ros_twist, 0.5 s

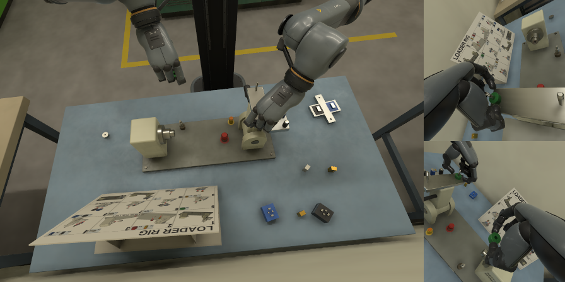R 493 -163 312, 0 -1 -100, 96 27 0, 8, tips 18 29 107, 25 61 108, 6 45 63, -14 43 56. L 616 65 239, 0 0 -100, -57 82 0, 18, tips 17 -22 107, 26 -70 109, 6 -44 75, -13 -40 67. Base. Camera 881 -76 752, -40 -1 -92, 10 99 -5

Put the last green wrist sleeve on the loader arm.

right_twist: {linear: {x: 0.004, y: 0.093, z: 0.001}, angular: {x: 0.00, y: 0.00, z: 0.15}}
right_gripper: {position: 0.000}
right_thumb: {thumb_x: 0.000, thumb_y: 0.000, thumb_z: 0.002}
right_index: {index_x: 0.000, index_y: 0.000, index_z: 0.000}
right_middle: {middle_x: 0.000, middle_y: 0.000, middle_z: 0.000}
right_ring: {ring_x: 0.000, ring_y: 0.000, ring_z: 0.000}
left_twist: {linear: {x: 0.000, y: 0.004, z: 0.064}, angular: {x: 0.00, y: 0.00, z: -0.01}}
left_gripper: {position: 0.019}
left_thumb: {thumb_x: 0.000, thumb_y: 0.000, thumb_z: 0.000}
left_index: {index_x: 0.000, index_y: 0.000, index_z: 0.000}
left_middle: {middle_x: 0.000, middle_y: 0.000, middle_z: 0.000}
left_ring: {ring_x: 0.000, ring_y: 0.000, ring_z: 0.000}
cmd_vel: {linear: {x: 0.000, y: 0.000}, angular: {z: 0.000}}
